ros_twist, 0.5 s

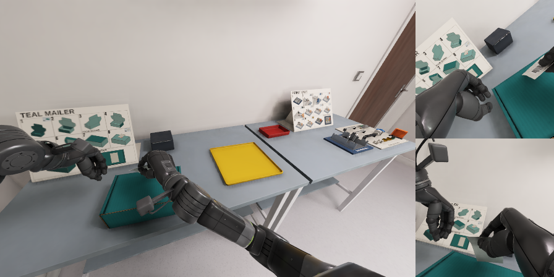R 494 53 180, 60 60 -52, 70 -8 71, 0, tips 16 40 124, 17 50 125, 7 45 63, -11 43 56, -22 42 51. L 530 185 153, 1 -11 -99, -98 18 -3, 8, tips 15 -35 124, 21 -58 125, 4 -59 125, -13 -59 122, -27 -61 109. Base. Head -20 29. Camera 115 -29 505, 79 -30 -54, -34 -94 3

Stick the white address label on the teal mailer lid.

right_twist: {linear: {x: -0.060, y: 0.005, z: -0.082}, angular: {x: 0.00, y: 0.00, z: 0.00}}
right_gripper: {position: 0.000}
right_thumb: {thumb_x: 0.000, thumb_y: 0.000, thumb_z: 0.000}
right_index: {index_x: 0.000, index_y: 0.000, index_z: 0.000}
right_middle: {middle_x: 0.000, middle_y: 0.000, middle_z: 0.000}
right_ring: {ring_x: 0.000, ring_y: 0.000, ring_z: 0.000}
right_little: {little_x: 0.000, little_y: 0.000, little_z: 0.000}
left_twist: {linear: {x: 0.001, y: 0.000, z: 0.000}, angular: {x: 0.00, y: 0.00, z: 0.00}}
left_gripper: {position: 0.009}
left_thumb: {thumb_x: 0.000, thumb_y: 0.000, thumb_z: 0.000}
left_index: {index_x: 0.000, index_y: 0.000, index_z: 0.000}
left_middle: {middle_x: 0.000, middle_y: 0.000, middle_z: 0.000}
left_ring: {ring_x: 0.000, ring_y: 0.000, ring_z: 0.000}
left_little: {little_x: 0.000, little_y: 0.000, little_z: 0.000}
cmd_vel: {linear: {x: 0.000, y: 0.000}, angular: {z: 0.000}}
head: {pan: 0.00, tilt: 0.00}
